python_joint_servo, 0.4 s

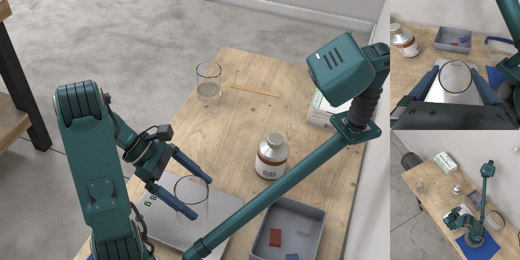R joints 2 22 136 -42 64 -18, 111 -176 95, -49 -59 -64, -77 64 0, 80. Camera -329 -17 773, 65 -23 -72, -35 -94 -2
arm.servo_j([0.041, 0.392, 2.379, -0.740, 1.125, -0.318])
arm.gripper.move(0.080)

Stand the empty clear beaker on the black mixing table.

arm.servo_j([0.045, 0.513, 2.393, -0.789, 1.032, -0.222])
